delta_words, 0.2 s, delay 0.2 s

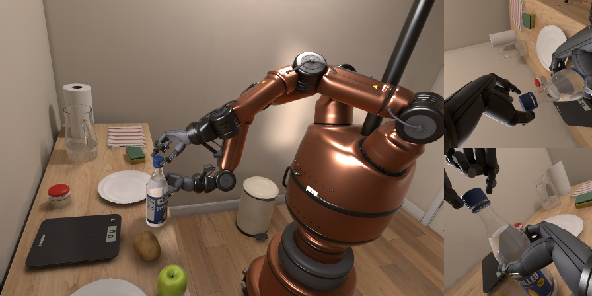R -126 527 678, -65 13 -75, -76 0 65, 57, tips 13 5 104, 18 75 105, 4 75 105, -10 75 102. L -125 415 683, -59 65 -48, 63 0 -77, 26, tips 13 -13 104, 12 -66 105, 5 -37 62, -8 -33 55. Camera 650, 6 46 88, 99 -13 0

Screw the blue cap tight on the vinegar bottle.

R right 0 tipaway 0 close 15t503541489i500475497m500486498r500493500 L left 3 down 1 ccw 33 open 1t500500500i500500500m500500499r500500500
